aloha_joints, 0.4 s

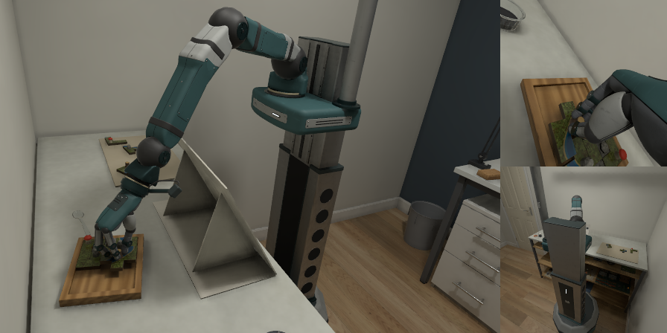R joints -25 67 78 -4 3, 671 306 53, 1 5 -100, 92 38 3, 7, tips 15 31 125, 21 51 126, 4 53 125. Torso joints 784. Base. Camera 758 982 584, -47 -78 -42, -87 48 10
[-0.439, 1.171, 1.355, -0.062, 0.061, 0.07, 0.015, 0.031, 0.125, 0.021, 0.051, 0.126, 0.004, 0.053, 0.125, 0.784, 0.000, 0.000, 0.000]

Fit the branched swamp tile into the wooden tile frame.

[-0.439, 1.185, 1.357, -0.082, 0.016, 0.00, 0.017, 0.037, 0.123, 0.020, 0.046, 0.124, 0.004, 0.053, 0.125, 0.784, 0.000, 0.000, 0.000]
